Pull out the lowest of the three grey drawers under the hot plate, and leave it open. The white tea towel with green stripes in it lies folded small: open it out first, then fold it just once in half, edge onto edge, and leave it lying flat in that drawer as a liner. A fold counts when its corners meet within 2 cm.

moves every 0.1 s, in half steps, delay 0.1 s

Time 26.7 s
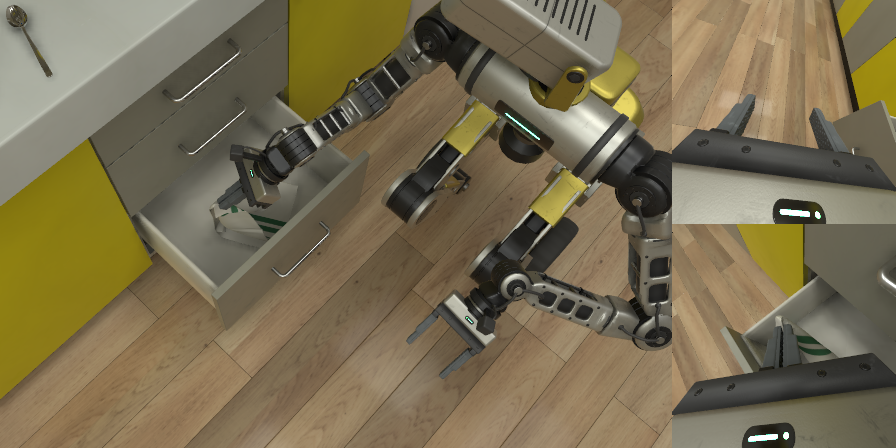C566 R464820402431569477468500595002e541816466 L563818324434552446431487571077e668803338

R498466487499500507500 L496494499495500506500e498488485
R496430475496502516500 L490488499488500510500
R496438477496502513500 L492490500489500509500e497496494
R498472490497502506500 Le495480476
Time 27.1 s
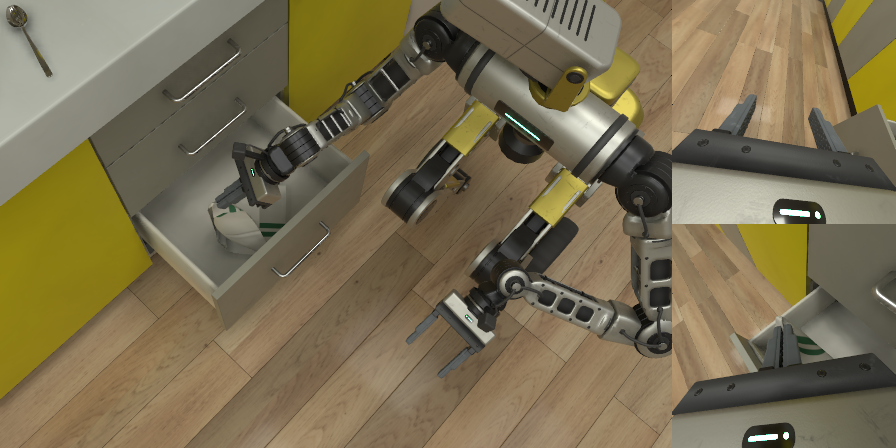C566 R463812400427564476469500595002e539815463 L562816323432547443431488572074e668801335

L499500499e492470465
Le489468465
R500492497500500503500 L499500499499500501497e490472472
R499456483499500510500 L493494499490500507500e492490488
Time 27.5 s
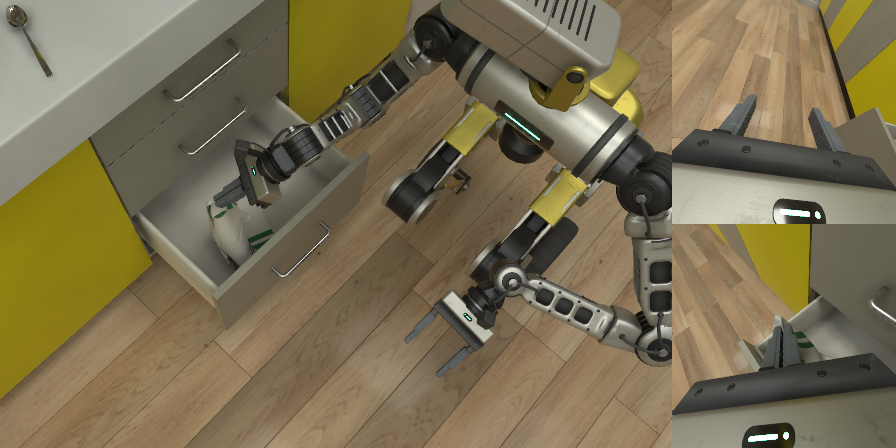C566 R463809398425562476469500595002e538815461 L561816323432544442431488572072e665795327

R499418469495502517500 L484490499483502512497
R499400463494502521500 L480490501481502515500e489508503
R497400465494502521500 L480492498481500515497e486506503
R497400465494502521500 L479490497481500515500e485506502
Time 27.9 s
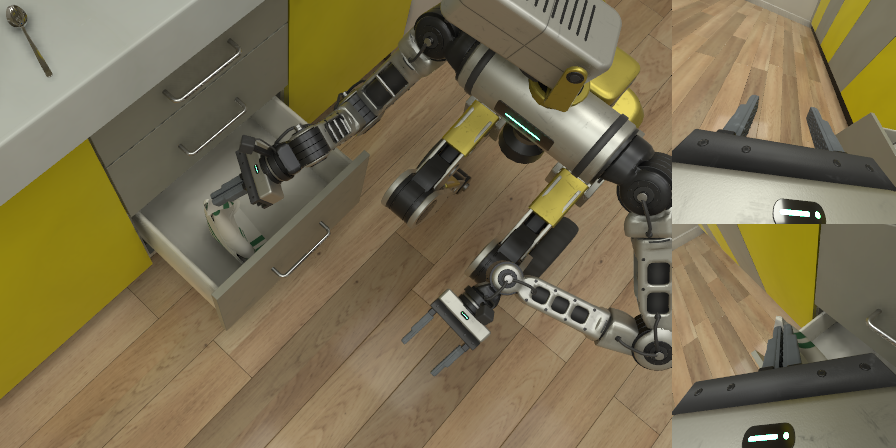C566 R463795393419553475470499595002e534813454 L559814323428533438433490573068e664795328

R499398463492504523500 L479492499482502516497e485510505
R499398463492504523500 L479492499479502516500e486514509
R499400463494502521500 L479492499479500516497e485514510
R499400463494502521500 L479490499481500515500e482514511
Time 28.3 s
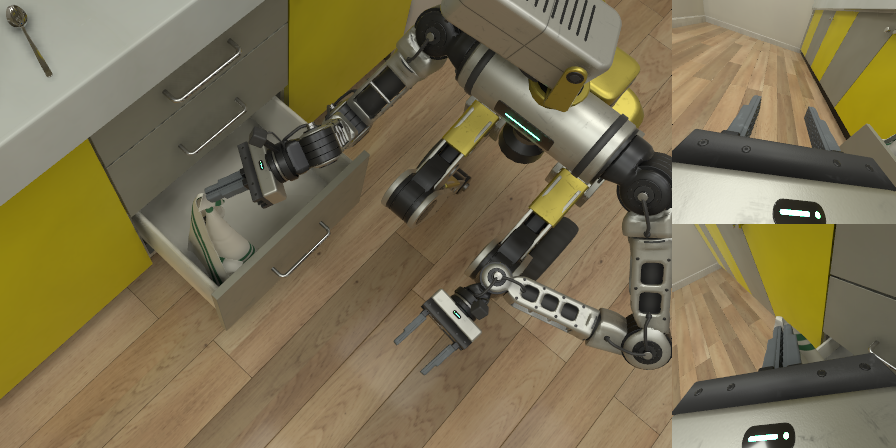C566 R462773385411538475473499596002e527807443 L554813323425515435434493575062e661798329

R499400463494502521500 L479490499481502515497
R501400463492502523500 L477490501481502515500
R508402461494502521500 L475488501482500516500
R517406458496506516500 L472486501481500518500
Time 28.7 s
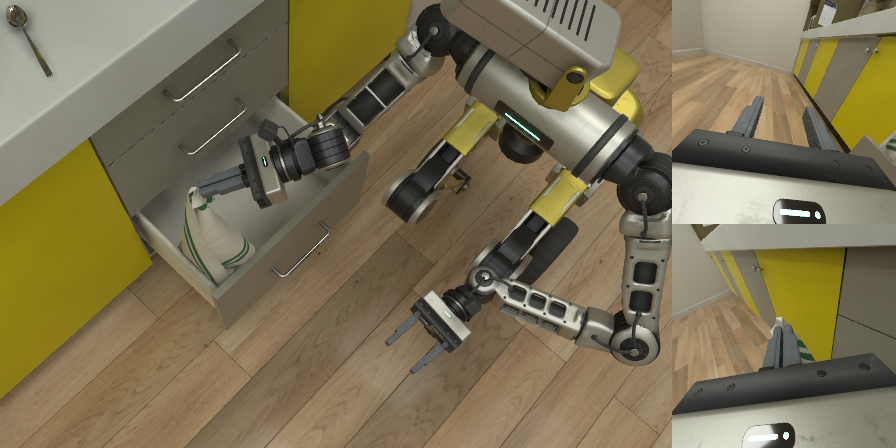C566 R463749376405520475474500597002e520796429 L549810323424495435435497576056e655801332

R525410455497510509500e487434428 L469482501481500518500
R532416454499512504500 L465480503482500519500
R537420455500512500500 L463478504482500519500
R539422452500512500500 L462476506482500519500
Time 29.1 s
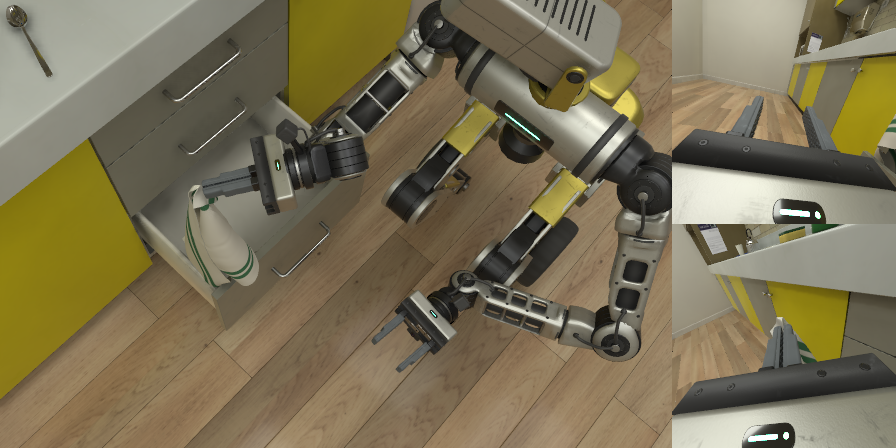C566 R468730367403514482482500598002e519781413 L541806323426475437435498576056e647804334

R542422452500512500500 L462476506482500519500
R542424452500512500500 L462476506482500519500
R542422452500512500500 L463476507482502519500
R542424452500514500500 L465476506482502519500
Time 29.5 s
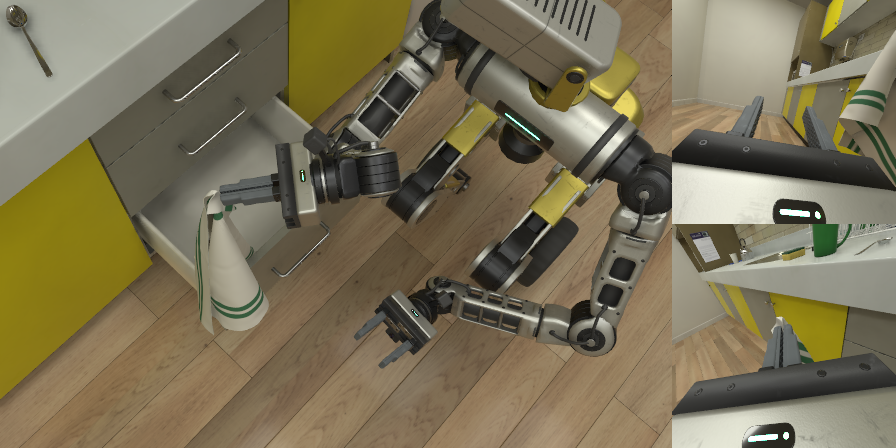C566 R476716358402515490490500599002e523768402 L534802324431459441435499576056e639805336

R539426455499514501500 L468478505482500519500
R533438462500510503500 L473482505485500516500
R526452469500506500500 L479486505490500510500
R519464477 L483490503495500506500
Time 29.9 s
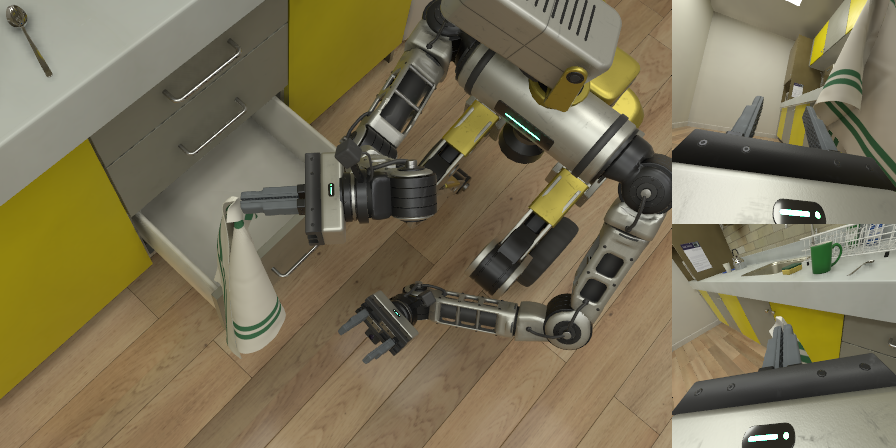C566 R485699347401514500500500600002e533746392 L527797325437442448436500577056e627804339

R515472481 L486492503
R511478483501498499500 L490494502
R511476485 L494496500
R512474487500500497500 L496496502
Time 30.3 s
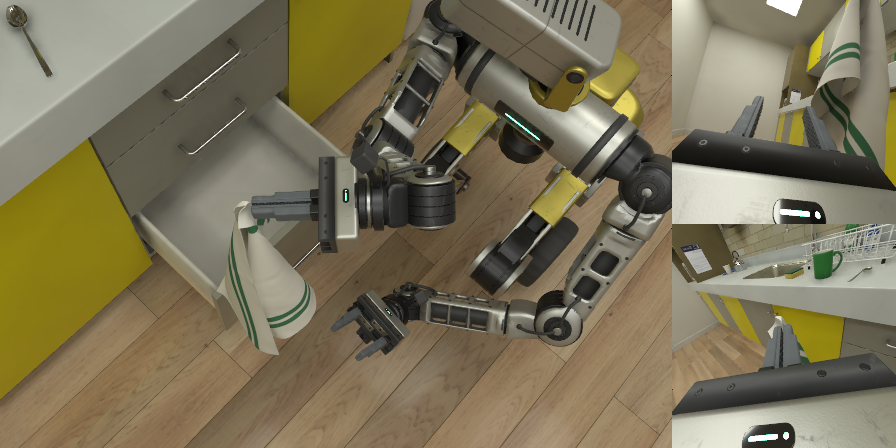C566 R488693343401516500500500600002e537738390 L524795326439440449436500577056e624803340

R512476484 L496498502
R512476484500500497500 L494496503
R511478485 L496498502
R507486493
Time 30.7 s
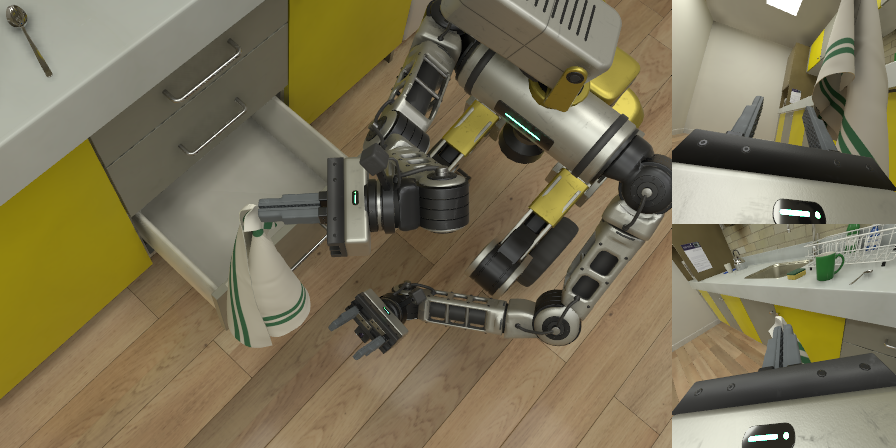C566 R490689340402517501501500600002e541731390 L523794326439440449436500577056e624803340

hold
hold
hold
hold
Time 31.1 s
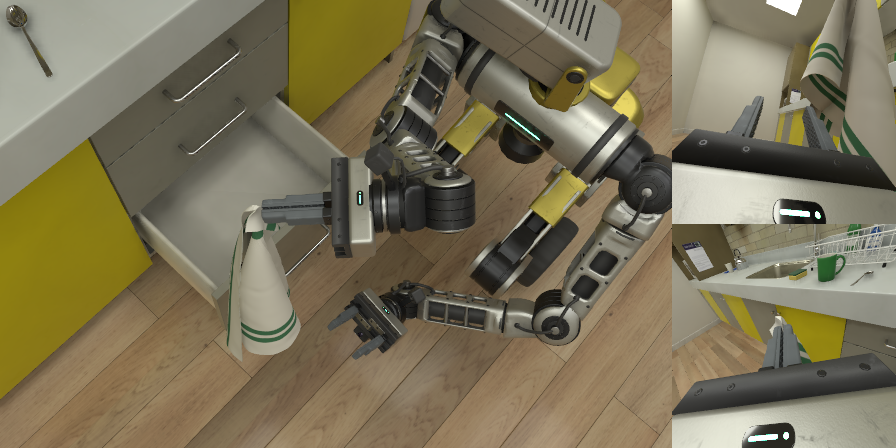C566 R491687339402518500500500600002e542729390 L523794326439440449436500577056e624803340

hold
hold
hold
hold
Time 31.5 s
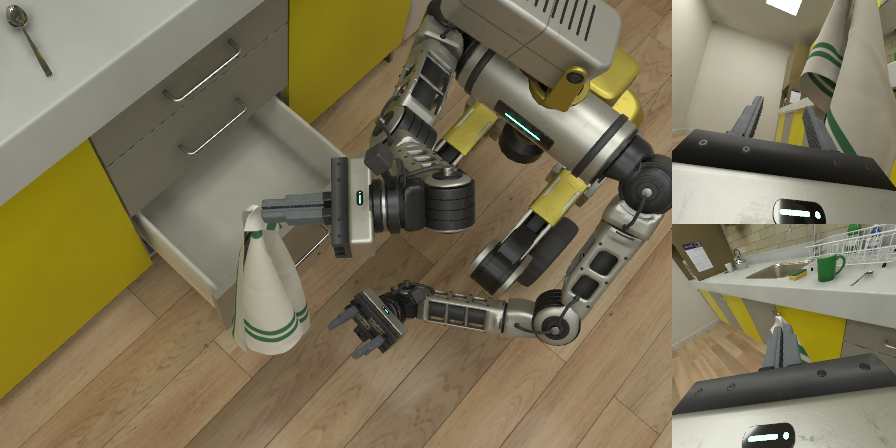C566 R491687339402517500500500600002e542729390 L523794327438440449436500577056e624803340

hold
hold
hold
hold
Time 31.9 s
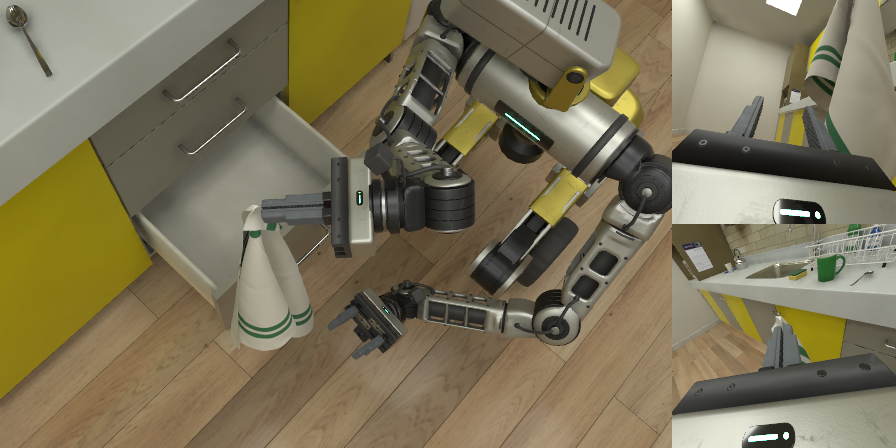C566 R491687340402518500500500600002e542729390 L523794327438440449436500577056e624803340

hold
hold
hold
hold
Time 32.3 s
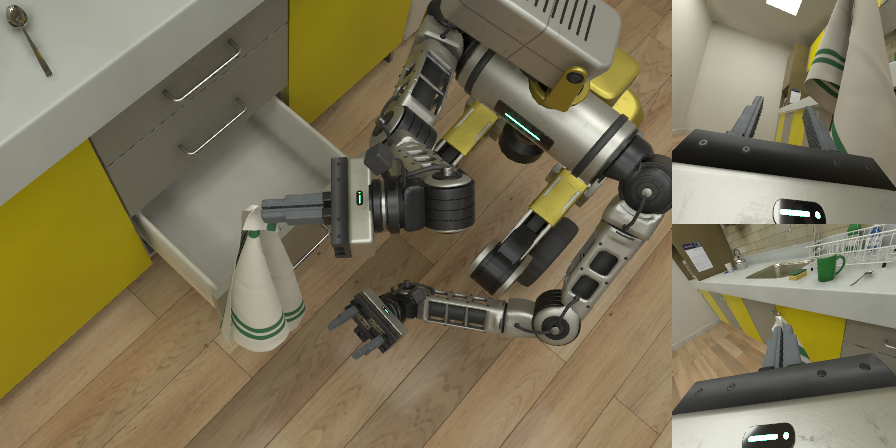C566 R491687340402518500500500600002e542729390 L523794326438440449436500577056e624803340

hold
hold
hold
hold
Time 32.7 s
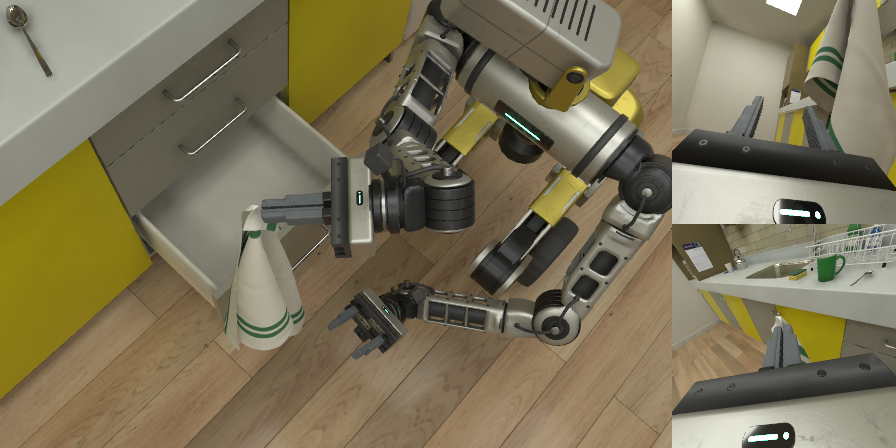C566 R491687340402518500500500600002e542729390 L523794326438440449436500577056e624803340

hold
hold
hold
hold
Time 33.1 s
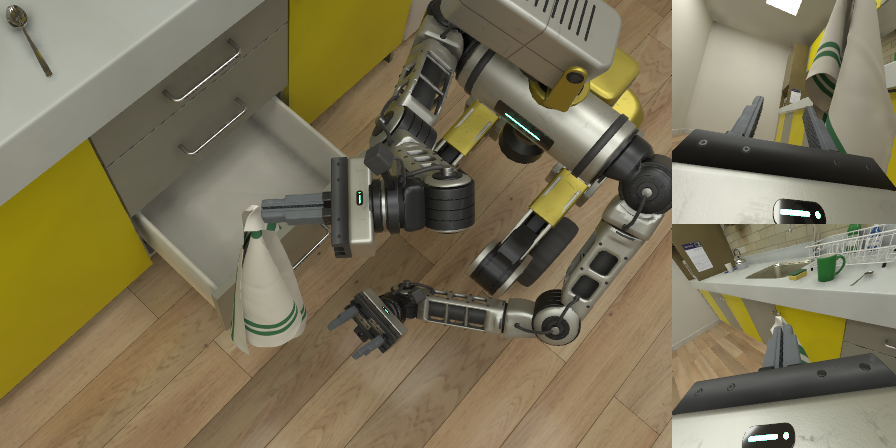C566 R491687340402518500500500600002e542729390 L523794327438440449436500577056e624803340

hold
hold
hold
hold
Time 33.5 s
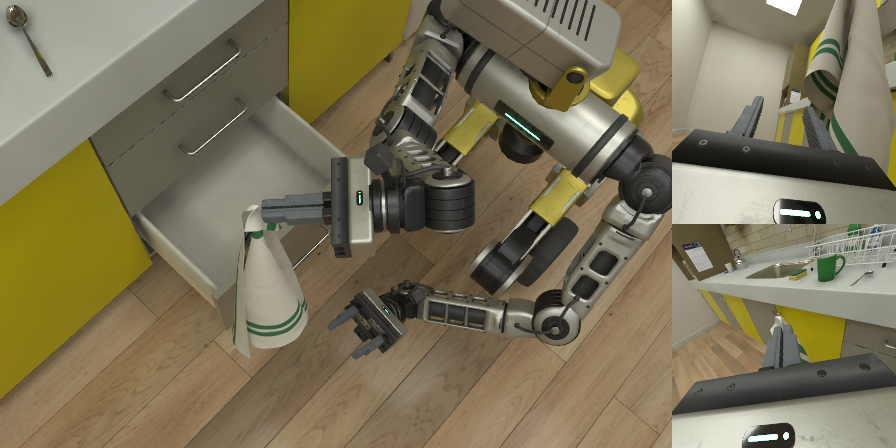C566 R491687340402518500500500600002e542729390 L523794327438440449436500577056e624803340

hold
hold
hold
hold
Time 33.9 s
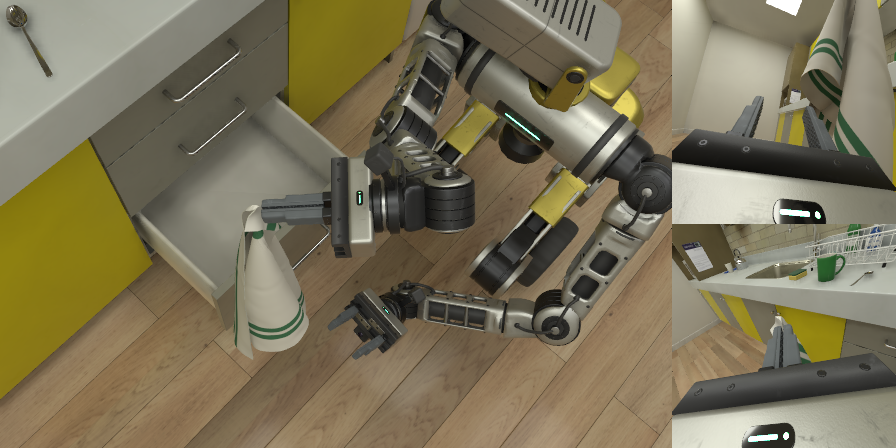C566 R491687340402518500500500600002e542729390 L523794327438440449436500577056e624803340

hold
hold
hold
hold
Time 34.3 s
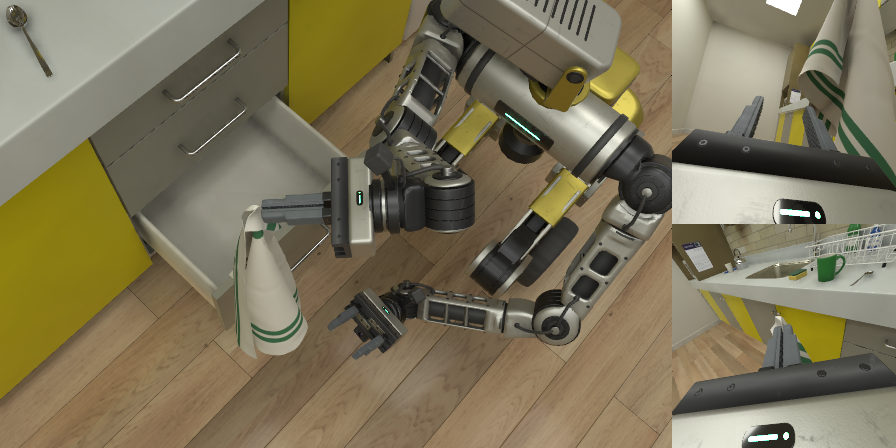C566 R491687340402518500500500600002e542729390 L523794327438440449436500577056e624803340

hold
hold
hold
hold
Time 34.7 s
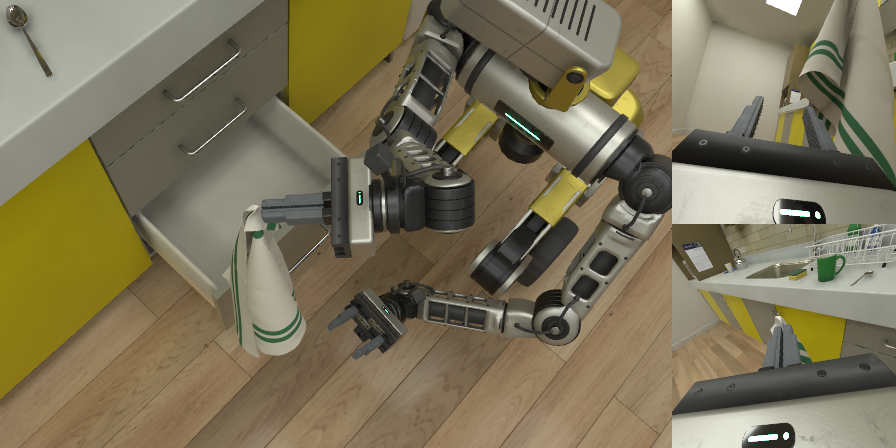C566 R491687340402518500500500600002e542729390 L523794327438440449436500577056e624803340

hold
hold
hold
hold
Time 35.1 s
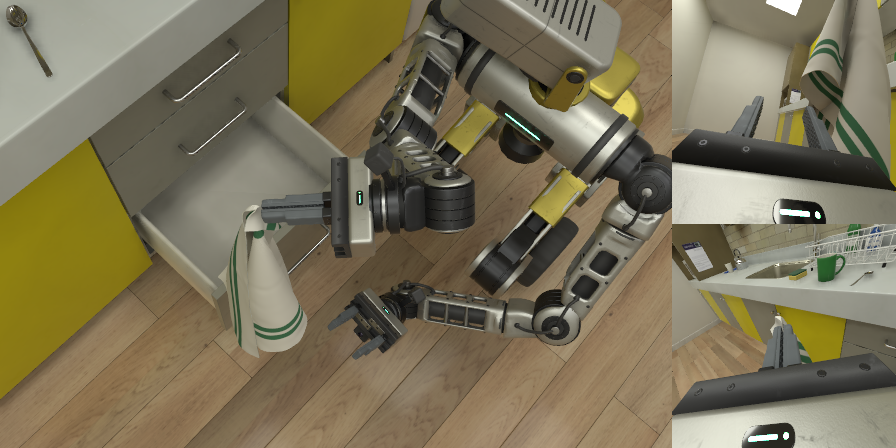C566 R491687340402518500500500600002e542729390 L523794327438440449436500577056e624803340

hold
hold
hold
hold
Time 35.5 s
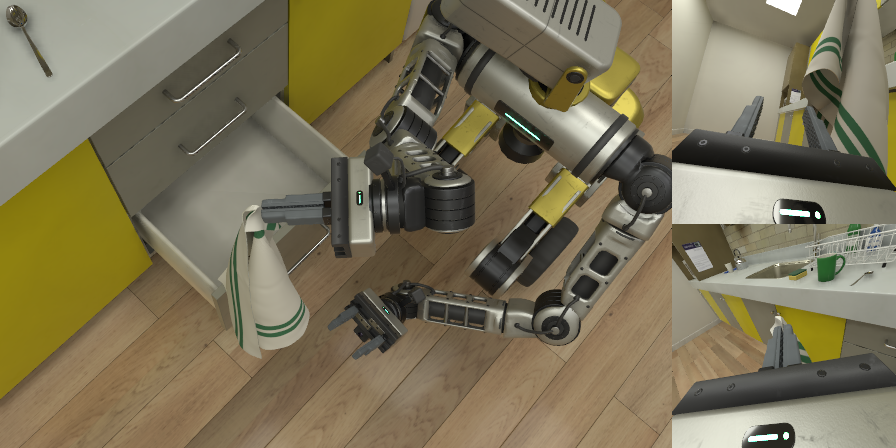C566 R491687340402518500500500600002e542729390 L523794327438440449436500577056e624803340

hold
hold
hold
hold
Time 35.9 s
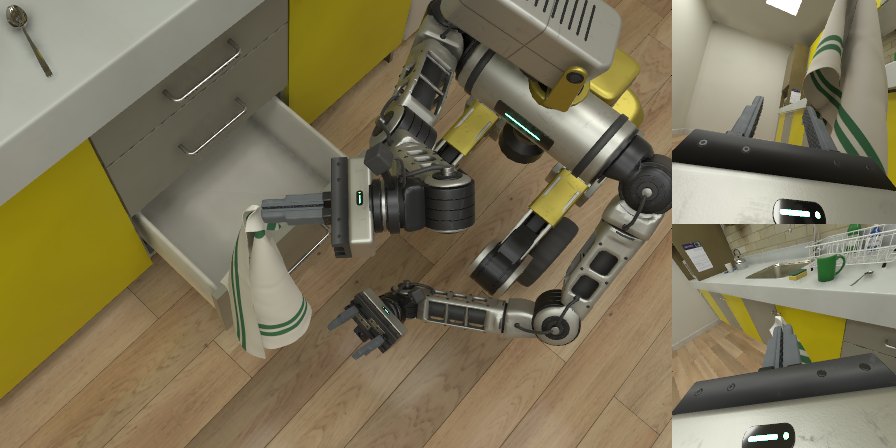C566 R491687340402518500500500600002e542729390 L523794327438440449436500577056e624803340

hold
hold
hold
hold
